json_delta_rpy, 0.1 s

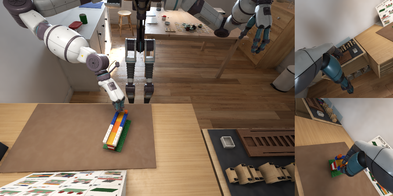R 660 -146 129, 9 -3 -100, 82 56 5, 2, tips 22 43 154, 24 75 155, 9 55 85. L 454 544 412, 0 0 -100, -100 0 0, 119, tips 21 13 152, 30 -130 154, 6 -130 154. Base. Camera 1140 -51 748, -66 9 -74, 6 100 6

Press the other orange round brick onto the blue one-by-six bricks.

{"right": {"position": {"x": 0.5, "y": -0.4, "z": -1.3}, "rotation": {"roll": 0.1, "pitch": -0.3, "yaw": 0.0}, "grip": 0.00}}
